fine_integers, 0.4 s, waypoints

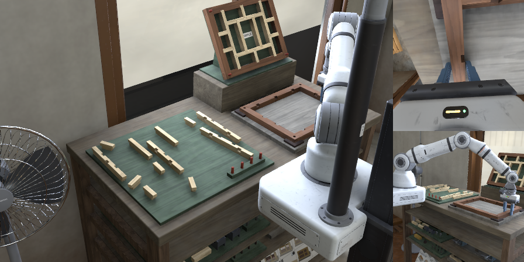R 514 -552 38, -1 -1 -100, 0 100 -1, 37. Camera -490 996 996, 65 -53 -54, -63 -78 1
51417,-55192,3840,-2,-31319,86,3661

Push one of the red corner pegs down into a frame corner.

51555,-53894,8046,-78,-31399,-42,3661
